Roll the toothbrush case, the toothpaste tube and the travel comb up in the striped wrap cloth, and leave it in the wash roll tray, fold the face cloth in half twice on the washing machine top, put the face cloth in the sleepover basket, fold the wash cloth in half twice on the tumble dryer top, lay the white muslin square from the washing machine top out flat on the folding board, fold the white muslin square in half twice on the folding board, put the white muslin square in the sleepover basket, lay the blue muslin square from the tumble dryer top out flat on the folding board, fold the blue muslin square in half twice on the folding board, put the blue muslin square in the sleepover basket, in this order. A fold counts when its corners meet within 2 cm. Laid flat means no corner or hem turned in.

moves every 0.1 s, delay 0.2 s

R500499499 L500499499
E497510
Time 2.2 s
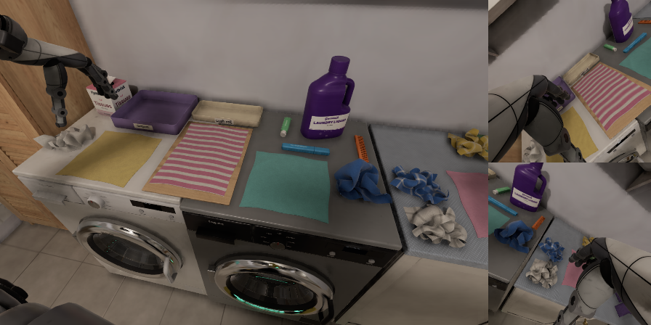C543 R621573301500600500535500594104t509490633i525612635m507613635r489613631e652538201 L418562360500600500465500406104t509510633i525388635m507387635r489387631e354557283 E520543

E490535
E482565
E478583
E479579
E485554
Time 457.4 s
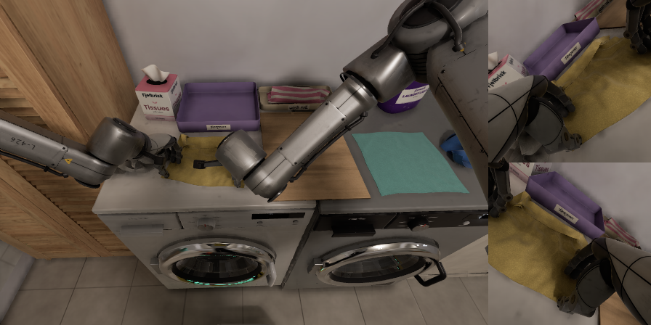C549 R496632353500600500508500600039t514523634i525578635m507578635r489578632e566530333 L446632361501600500473500404039t514477634i525421635m506422635r488421631e378524307 E500549

R500503496t501519496i499490498m500495499 L500502496t501482495i499510498m500505499
R500503495t500513496i499491498m500495499r500497500 L500502496t500487497i499508499m500504500r500502500
R501502495t499507498m500496500r500497500 L500502496t500492498i500505499m500504500r500503500
R501502495t499504499i500496499m500496500r500496500 L500502496t499495499i500504499m500504500r500504500
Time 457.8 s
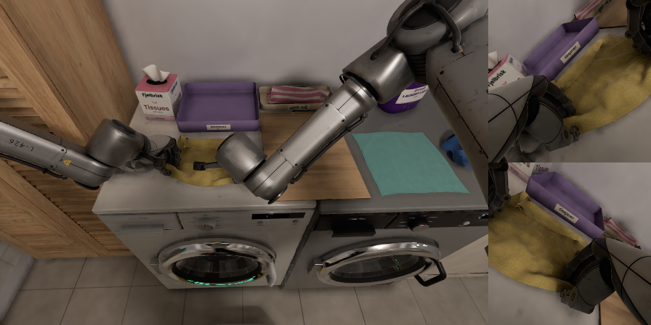C549 R496632352500600501508499600016t517540631i524570633m507573634r489573632e566530333 L446632360501600500473500404018t517462631i524429634m506426634r488426631e377525307 E500549

R501503496t499503500i500497500r500497500 L500502496t499496499i500504499m500503500r500504500
R501503496t499503500i500497500m500498501r500497500 L500503496t499496500i500504500m500503501
R501503496t499503500i500497500m500498501r500497500 L500503496t499497500m500502501r500503500
Rt499504499i500497500m500498501r500497500 L500502496t499497499i500503500m500502501r500503500
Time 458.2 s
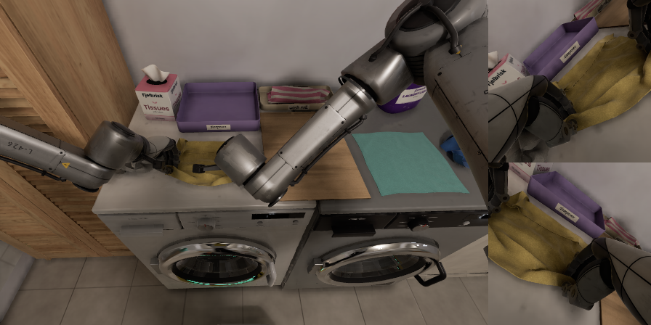C549 R496633351500600501508499600003t518547629i524564632m506567633r489569632e566531333 L446633359501600500473501404004t518454629i524435632m506432633r488431631e377525306 E500549

R501503497t499504499i500496500m500498501r500497500 Lt499496499i500504500m500502501r500504500
Rt499502500i500497500r500497500 L500503498t499498500i500503500
Rt499500501i500498500 Lt499500501i500502500r500502500
Rt498497501i500499500r500497500 Lt499502501i500501500m500500501r500502500
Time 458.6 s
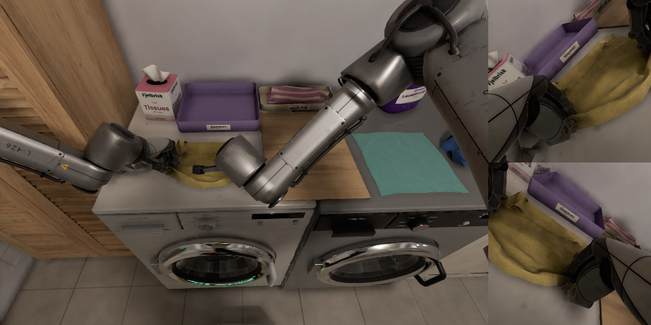C549 R496633350500600501508499600000t518548630i524563633m506564633r489566632e566531333 L446633359501600501473501404000t518453630i524437633m506435633r488435631e376526306 E500549

Rt498496502i500500501m500501501 Lt498504502i500499501
Rt498495502i501502501 Lt498505502i500498501m500499501r500502500
Rt499495502m500502502 Lt498505502
Ri501503501r500499500 Lt499506502i500497501m500498501
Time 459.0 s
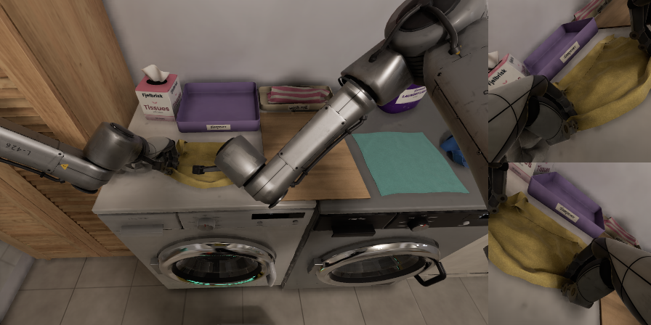C548 R496633350500600501508499600003t518543632i524562634m506564633r489562632e566531333 L446633359501600501473501404002t518455632i524438634m506436633r488438631e376526306 E500549

Rt499495501
Lt499506502
R501503499t499500500i500500501m500500501 L500503498t499502501i500500501m500500501
Rt500505499i500498500m500499500 Lt499497500i500502500m500501501
R501502499t501511497i499495499m500498500 L500502499t500491497i500506499m500503500
Rt501514495i499494498m500497499r500499500 Lt501488495i499508497m500504499r500502500
R501501498t500511495i499494498m500497499 Lt500488495m500504499
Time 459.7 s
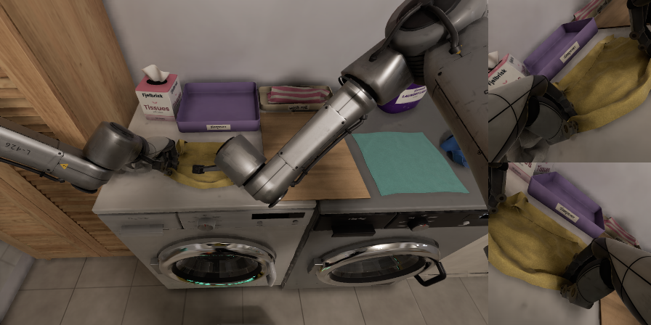C548 R496632351500600501508499600004t517543632i524561634m506563634r489561632e566530333 L446632359501600500473501404002t518456632i524438634m506436634r488439631e376525306 E500549

Rt500511496i499493498r500498500 L500501498t501488495r500502500
Rt500511496m500498500 Lt500488495
Rt500511496 Lt500488495
Rt500512496m500498500 Lt500488495
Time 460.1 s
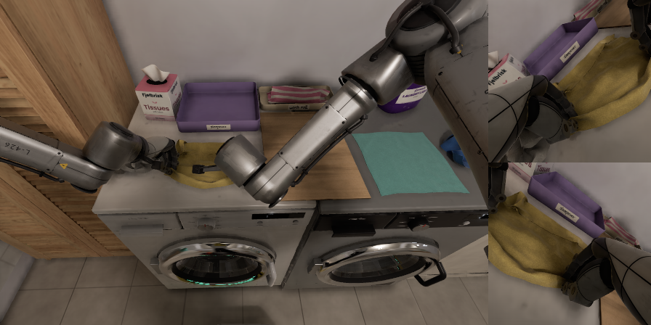C549 R496632350500600501508499600000t518546632i524561634m506560633r489559632e566530333 L446632359501600500473500404000t518454632i524439634m506439634r488441631e376525306 E500549

R501502499t501512495i499492497m500497499r500499500 Lt500488495
Rt501512495 Lt500488495
Rt501512495i499491497 Lt500488495
Rt501512495 Lt500488495
Rt501512495 Lt500488495
R502493501500499499500t501512495 L501493499500499500500t500488495e499498499
R502481504499498499500t501512495 L502481501499497501500t500488495e496495495
R503471506500497500500t501513495 L503471501500496501500t500488495e493494491
R504468506501496500500t501513495 L504468499501497500500t500488495e491495489
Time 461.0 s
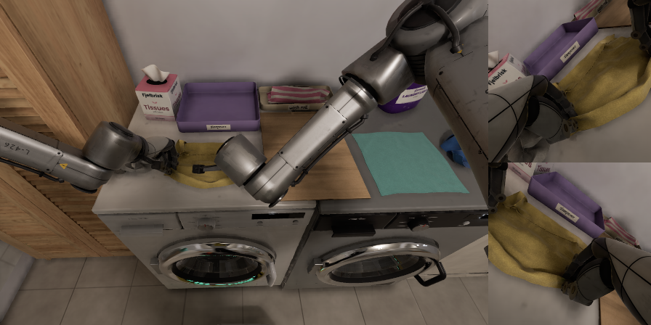C549 R496632350500600501508499600000t518547632i524561634m507560634r489558632e566529332 L446632358501600500473500404000t518454632i524439634m506439634r488441631e376525305 E500549

R505468506502495500500t501513495r500499500 L504467500502498500500t500488495e493492490
R504469508503495500500t501513495m500497499 L503468501503499500500t500488495e497488492
R504470509503495500500t501513495 L504469501504499500500t500488495e499485493
R504470509503495500500t501513495i499490497 L504469500504499499500t500488495
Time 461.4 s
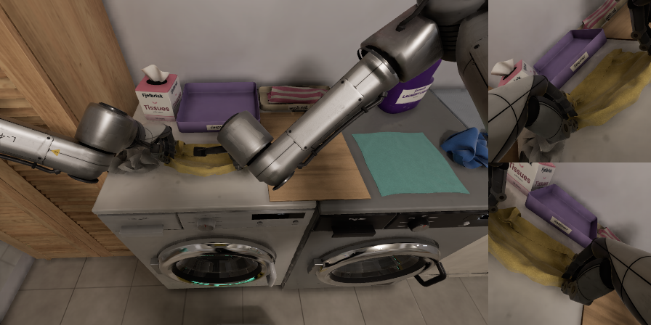C549 R497619353501600502502498600000t518547632i524561635m507560634r489558632e571519330 L447619359501600501478501403000t518454632i524439634m506439634r488441631e372522301 E500549

R505469509504496500500t501513495 L504468500503499499500t500488495
R504469508504496500500t501513495m499496499 L504468500503499500500t500488495
R504469505504495501500t501514494r500499500e512481489 L503469499504500500500t500488495
R504469501504495501500t501514494i498490496e512480488 L503469497504501500500t500488495
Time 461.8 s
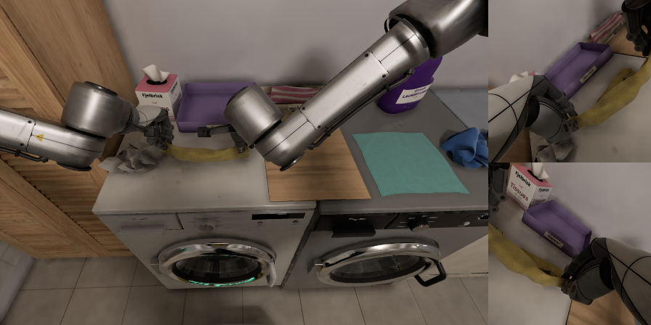C549 R499606358501600507495493600000t518547632i525561635m507560634r489557632e576510326 L448606360502600506479507402000t518454632i524438634m506439634r488441631e371516296 E500549

R503469497504495501500t501514494m500496498e512481488 L502469494503501499500t500488495
R502468493503494500500t501514494 L502468492503502499500t500488495
R503468492503494500500t501514494 L501469492504502499500t500488495e496486484
R503468492504494501500t501514494 L501470493504502500500t500488495
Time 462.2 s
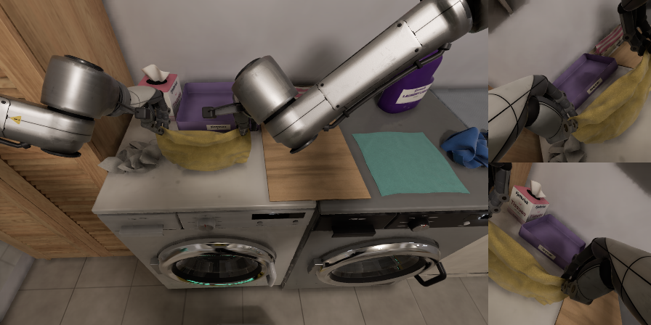C549 R499593359499599512488488598000t518547632i525561635m506559634r489556632e581501321 L449593359503599511478512403000t518454632i524438634m506439634r488441631e369510290 E500549

R503469492504495501500t501514494 L502470493503502500500t500488495i499508497
R502470492503495501500t501514494 L502470492503502499500t500488495
R501478494502496500500t501514494 L501478494t500488495
R501491496501498500500t501514494 L501490496501500500500t500488495
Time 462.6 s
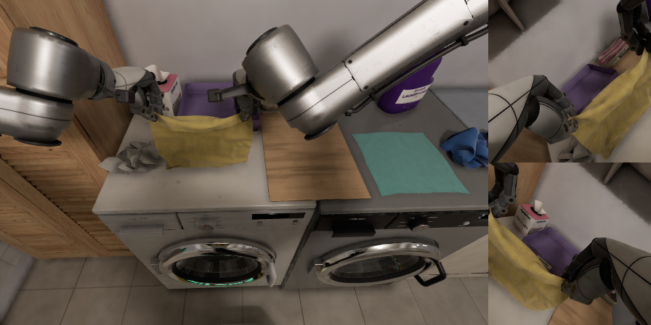C549 R500580357497598518480482596000t518547632i525561635m506559634r489556632e587494315 L449580357504599517476517405000t518454632i524438634m506439634r488441631e367504283 E500549

Rt501514494 Lt500488495
Rt501514494 Lt500488495
Rt501514494 Lt500488495
Rt501514494 Lt500488495
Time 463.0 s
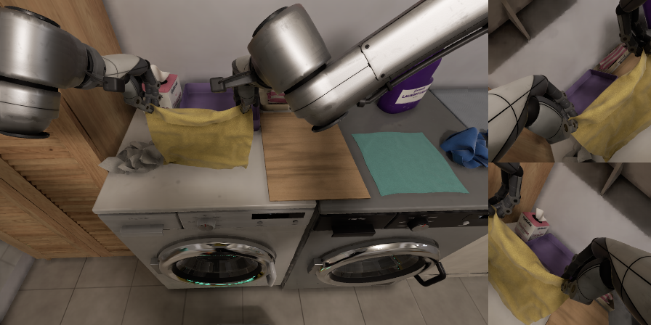C549 R500575355496598519476480595000t518547632i525561635m506559634r489556632e589492313 L449575356505598519475519405000t518454632i524438634m506439634r488441631e366503280 E500549

Rt501514494 Lt500488495
R501498498t501514494 Lt500488495
Rt501514494e499498499 Lt500488495
Rt501514494 Lt500488495
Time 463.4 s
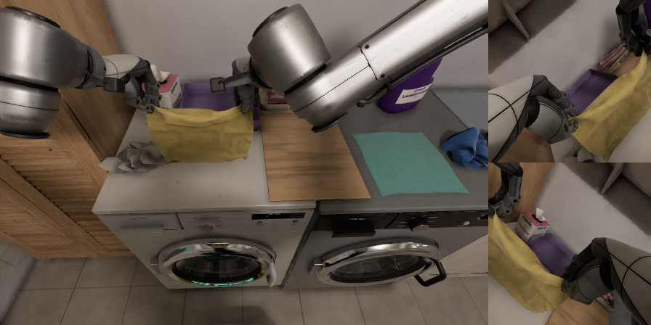C549 R500575355496598519476480595000t518547632i525561635m506559634r489556632e589492312 L449575356505598519475519405000t518454632i524438634m506439634r488441631e366503280 E500549

Rt501514494 Lt500488495
Rt501514494 Lt500488495
Rt501514494 Lt500488495
Rt501514494 Lt500488495
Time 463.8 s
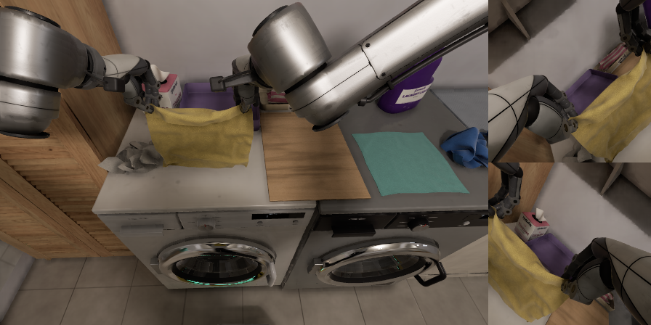C549 R500574355496598519476480595000t518547632i525561635m506559634r489556632e589491312 L449575356505598519475519405000t518454632i524438634m506439634r488441631e366503280 E500549

Rt501514494 Lt500488495
Rt501514494 Lt500488495
Rt501514494 Lt500488495
Rt501514494 Lt500488495
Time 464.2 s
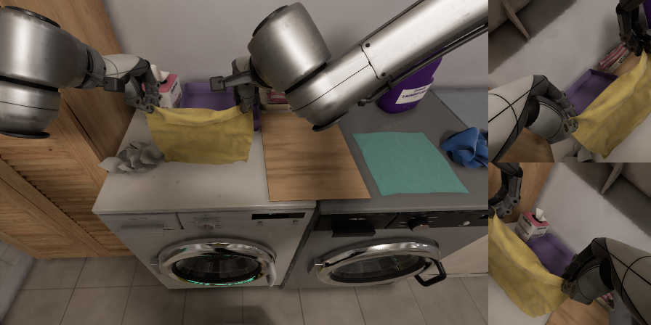C549 R500574355496598519476480595000t518547632i525561635m506559634r489556632e589491312 L449575356505598519475519405000t518454632i524438634m506439634r488441631e366503280 E500549

Rt501514494 Lt500488495
Rt501514494 Lt500488495
Rt501514494 Lt500488495
Rt501514494 Lt500488495
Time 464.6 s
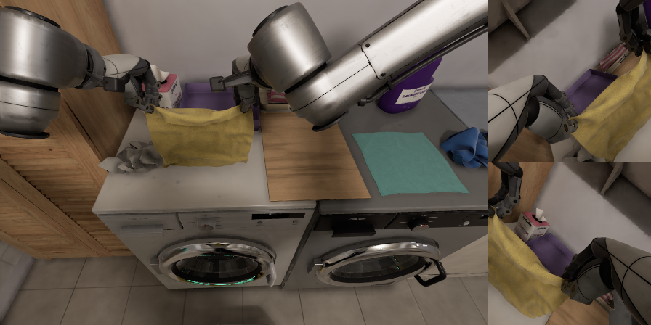C549 R500574355496598519476480595000t518547632i525561635m506559634r489556632e589491312 L449575356505598519475519405000t518454632i524438634m506439634r488441631e366503280 E500549

Rt501514494 Lt500488495
Rt501514494 Lt500488495
Rt501514494 Lt500488495
Rt501514494 Lt500488495
